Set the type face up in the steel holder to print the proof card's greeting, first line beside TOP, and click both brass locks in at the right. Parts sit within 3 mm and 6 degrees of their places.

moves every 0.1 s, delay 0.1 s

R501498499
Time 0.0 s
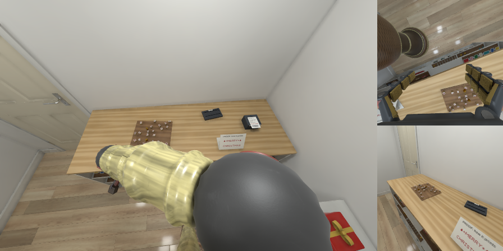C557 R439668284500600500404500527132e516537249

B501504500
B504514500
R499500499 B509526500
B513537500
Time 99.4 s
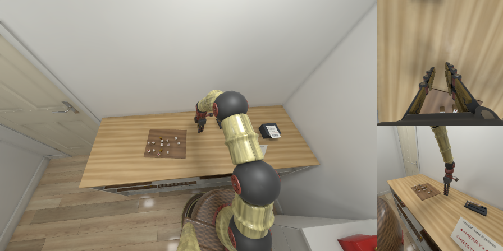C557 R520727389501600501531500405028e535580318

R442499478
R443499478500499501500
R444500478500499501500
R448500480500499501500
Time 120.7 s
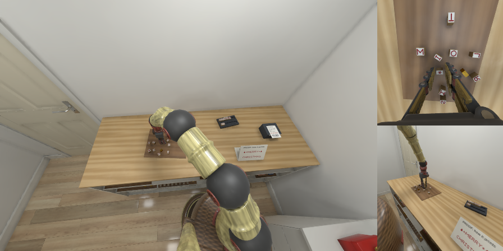C557 R449734367500600500509500400028e494590307

hold
hold
R501498498
hold
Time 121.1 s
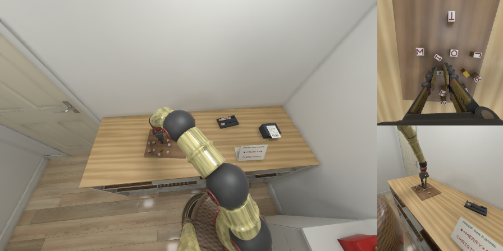C557 R448735367500600500509500400019e494591307

R501498499500500500493
R501498499
R501498499500500500504
R501496498
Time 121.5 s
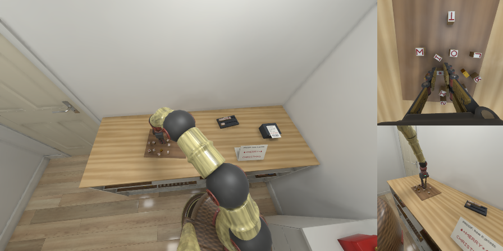C557 R448735367500600500509500400019e494591307

R501493498
R501486499
R503480500
R509477503
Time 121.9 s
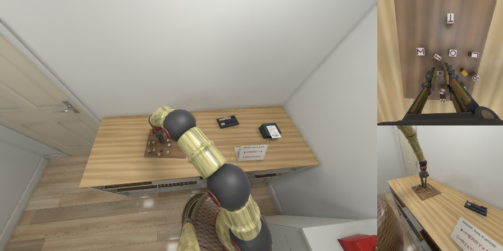C557 R449731367500600500509500400019e495589307

R519479506500499500500
R533484512500498500500
R547491517500498500500
R557496522
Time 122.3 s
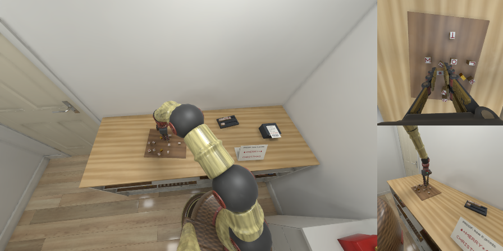C557 R459724371500600500511500401019e501583307

R562498523500498500500
R564498524
R564498523500498499500
R564498523501498499500
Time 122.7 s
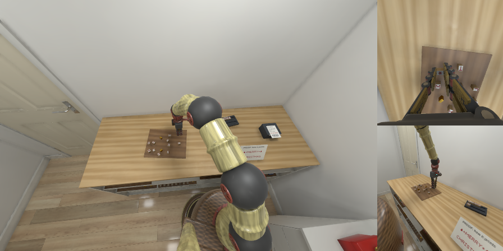C557 R485724382499600500513500401019e514580312

R563498524501498499500
R564498524500498499500
R564498525500497499500
R564499524
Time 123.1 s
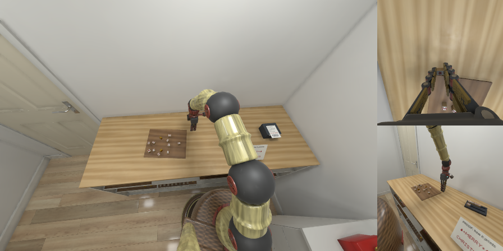C557 R513724392499600499517499401019e529581318

R564498525501498499500
R564498524501498499500
R564498524501498499500
R564499524501498499500
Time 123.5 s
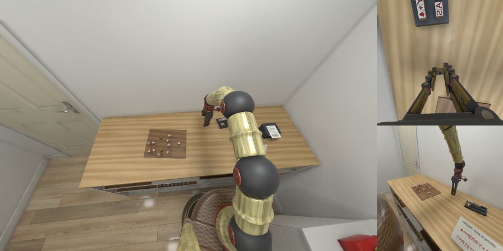C557 R540724403499600500520500402019e543585323

R563498525501498499500
R563498525501498500500
R564498524501498500500
R564499524501498499500
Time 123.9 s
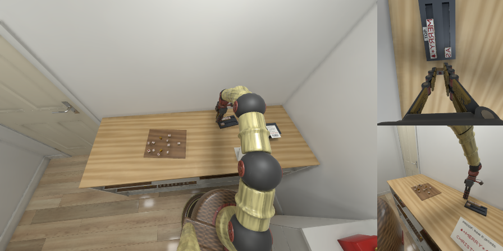C557 R567724414499600500523500403019e558592328

R563499524501498499500
R558501522501498499500
R552503519501498499500
R538506514
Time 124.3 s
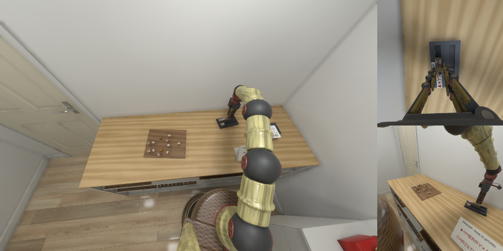C557 R593725424499600499526500403019e571604332

R524509508
R510509503
R503507500
R500503499
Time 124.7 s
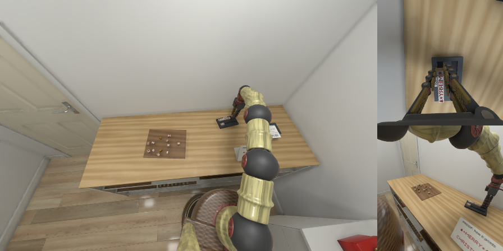C557 R602730428500600500527500404019e577615334

R500501498500499500500
hold
R500499498
hold
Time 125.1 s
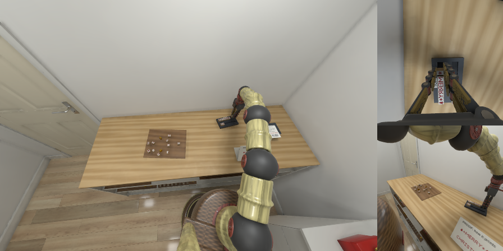C557 R602731428500600500527500404019e577616335

hold
hold
R500501498502500501500
R500503497504500501500
R501504496506500502500
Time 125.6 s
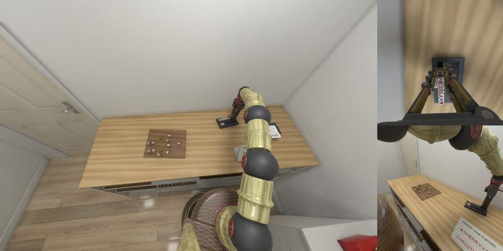C557 R602732428499600501527502404019e578616334

R501503496506500502500
R501503496504499501500
R501504497501498500500
R500503498500497500500
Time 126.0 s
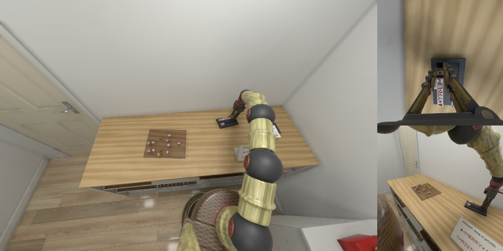C557 R602733428498600509528509405019e579612333

R499500498
R496499497
R493499496
R491499496499500500500
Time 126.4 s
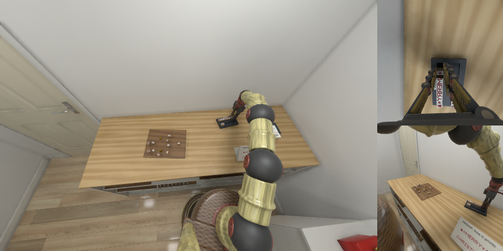C557 R601734427498600509530509405019e578612332

R491499496498500500500
R493500498495502499500
R496501499493503499500
R499501499495502499500
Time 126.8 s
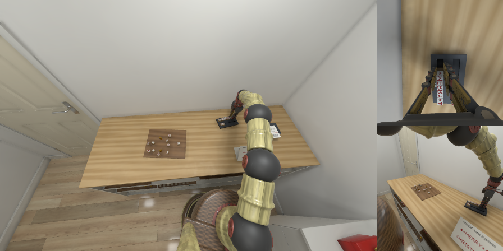C557 R598734427499600503528504404019e576613334

hold
hold
R500498498
hold
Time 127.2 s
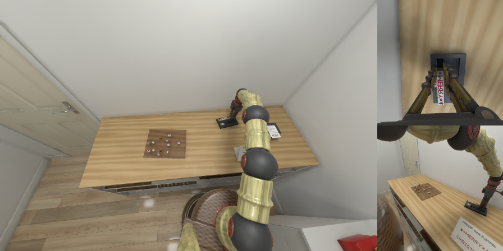C557 R598735427500600501527501404019e576617335

hold
hold
R500498498
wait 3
R500498498500500500515
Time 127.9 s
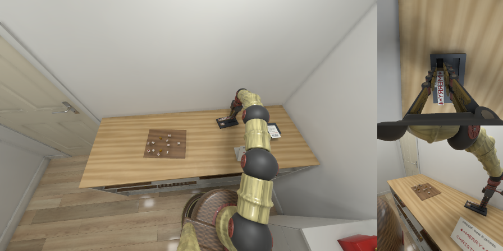C557 R598735427500600501527501404019e576616335

R500498498500500500509
hold
hold
hold
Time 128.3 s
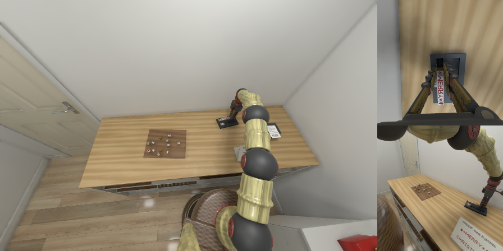C557 R598735427500600500527500404022e576616335

hold
hold
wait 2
R500494499
R500488499
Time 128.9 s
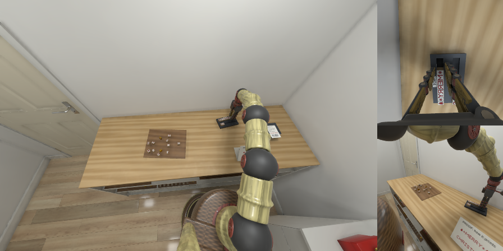C557 R598734427500600500527500404028e576616335

R495483496500502500500
R488483492500506500500
R475485487500511500500
R461490480499517500500
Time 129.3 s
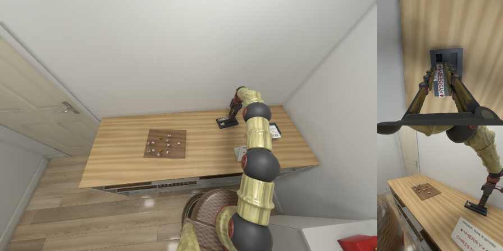C557 R594729425500600501521501402028e574610333

R450495475499522500500
R444497472500525500500
R442498471500527500500
R442498471499527501500
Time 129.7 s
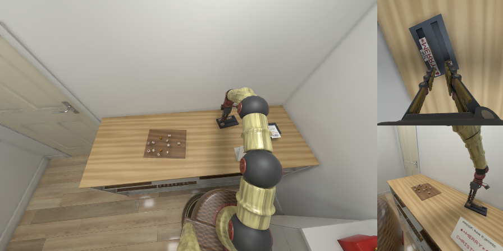C557 R572727415501600501488501401028e564597330

R442498471499527501500
R442498471499527501500
R441498471499527501500
R441498471500527501500
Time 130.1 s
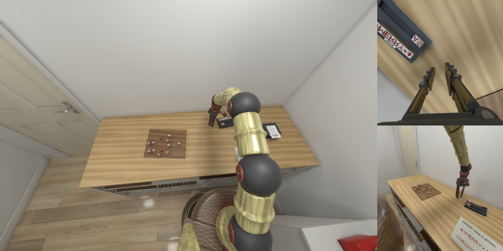C557 R547727403500600500449500414028e550588325

R441498471500527501500
R441498471499527501500
R442498471499526501500
R442498471499526501500
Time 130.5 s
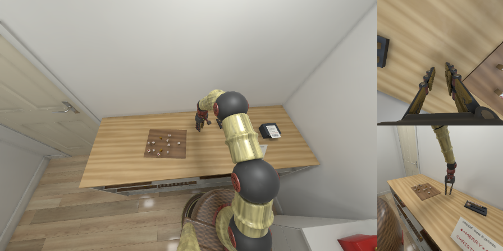C557 R521727392500600501419501441028e536582320

R441498471499527501500
R441498471500527500500
R441498471500527500500
R441498471500527501500
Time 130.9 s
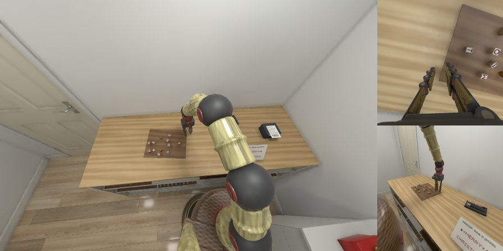C557 R496727379501600501403501477028e522579314

R442497472500527501500
R442497472500527501500
R441498472500527501500
R441498471499527501500
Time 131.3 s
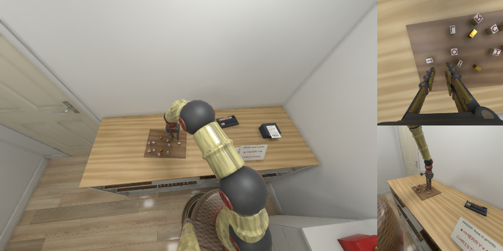C557 R470727368501600501401501517028e508579307

R441498471499527502500
R442499472500527502500
R443499472500527501500
R443499473500526501500
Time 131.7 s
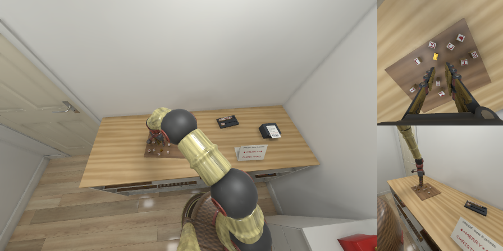C557 R445727356500600500416500555028e495582301

R449500476500523501500
R460500479500519501500
R473499486500513501500
R486498493500507501500
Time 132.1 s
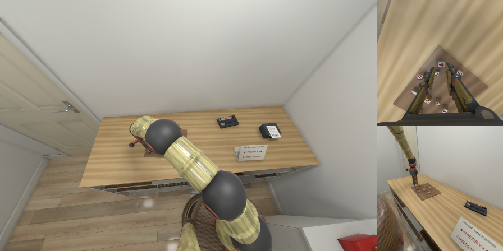C557 R425728347501600500438500578028e484586295

R496498497
hold
hold
hold
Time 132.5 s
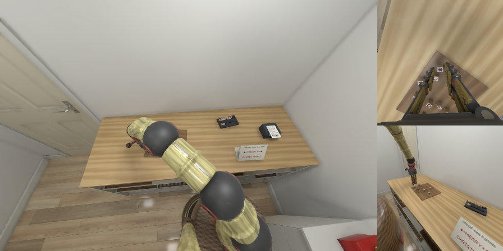C557 R422728346500600500441500580028e481587294

R500501498500501500500
R500504497
R500507497
R500509499
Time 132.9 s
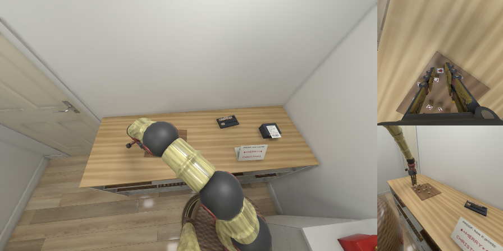C557 R422729345500600500441500581028e481588294

R501509499
R501508499500500501485
R501505499
R501502499
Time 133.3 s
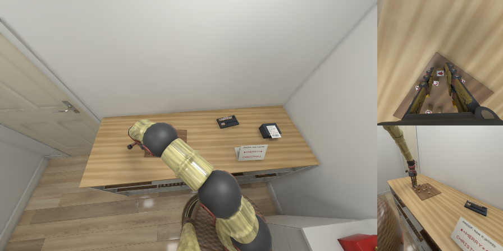C557 R422734345500600500441500581028e480591295

hold
hold
hold
hold
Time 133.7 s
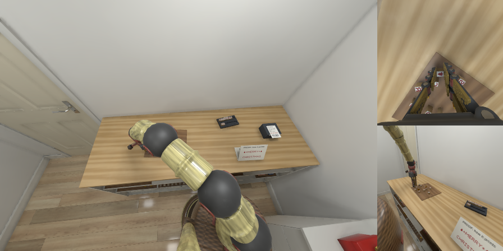C557 R422735345499600500441500581019e480592295

hold
R501498499500500500493
hold
R500498499500500500504
hold
R501497498
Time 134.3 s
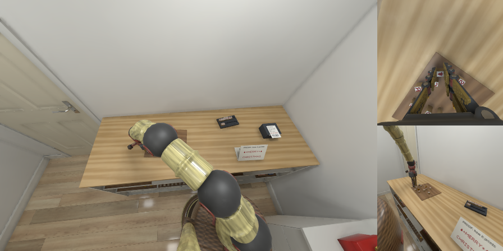C557 R422735345500600500441500581019e480592295

R501496498
R501493499
R501487499
R503481500
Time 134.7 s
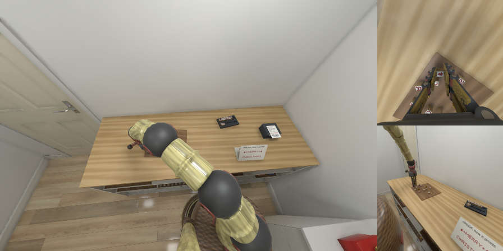C557 R422733345500600500441500581019e480591295

R509478502500497500500
R518478506500493500500
R532484513500487499500
R544491520500481499500
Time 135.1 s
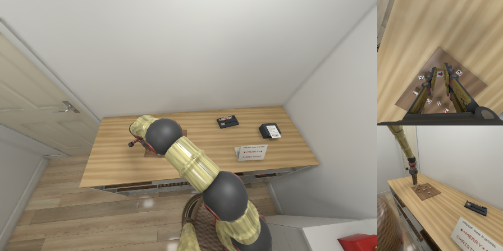C557 R428725348499600500435499576019e484585294

R554496524500477500500
R558498525500475500500
R560498525500474500500
R560498526501474499500
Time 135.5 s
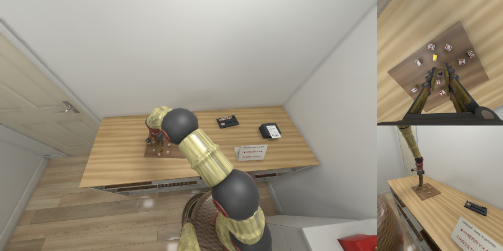C557 R450724358499600500413499550019e496579300

R561498525501474499500
R560498526501474499500
R560498526500474499500
R560499527500474499500
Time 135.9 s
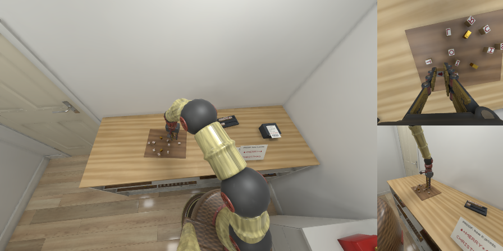C557 R476724370499600500401499513019e509577306

R560498527501474499500
R560498526501474499500
R560498526501474499500
R560498527501474499500
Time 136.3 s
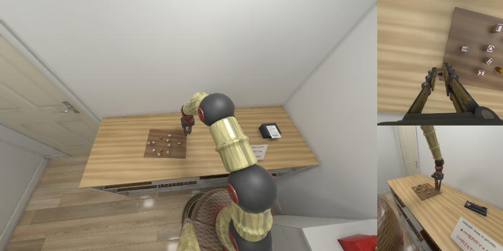C557 R502724381499600500403499474019e523577312

R560498527500474500500
R560498526500474500500
R560499526501474499500
R560498526501474499500
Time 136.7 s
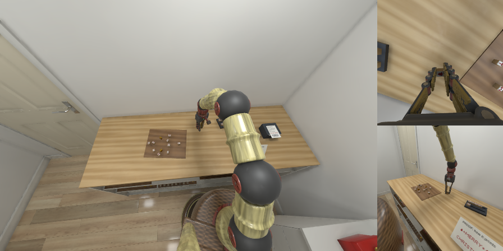C557 R527724393499600499421498439019e537580318

R560498526501474499500
R560498527501474499500
R560498527501474500500
R560498526501474500500
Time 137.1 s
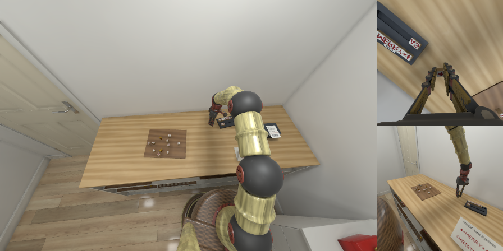C557 R553724405499600499450499414019e550586324

R560499526501474499500
R560499526501474499500
R560498526501474500500
R559499526501474500500
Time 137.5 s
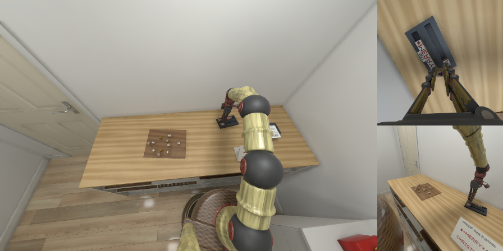C557 R579724417499600499486499401019e564595329

R555501524501476499500
R549504521502479499500
R535506515502484499500
R522508508501490500500
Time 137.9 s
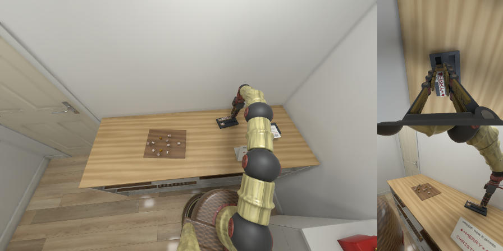C557 R601726427499600499520500402019e576610333

R510508503501495499500
R503507500
R499504499
R499501498
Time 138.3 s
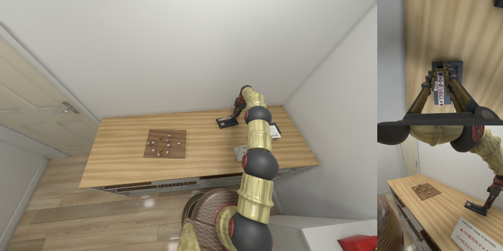C557 R605730429500600500527500404019e579618335

hold
R500499498
hold
hold
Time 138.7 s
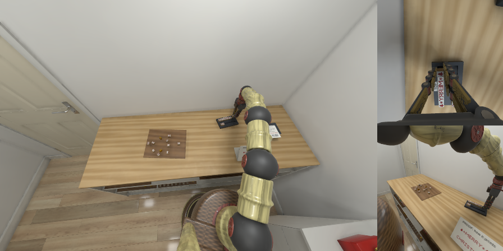C557 R605731429500600500527500404019e579618335

hold
R500500498502500501500
R500503497504499502500
R500504496505499502500
R501504496505500501500
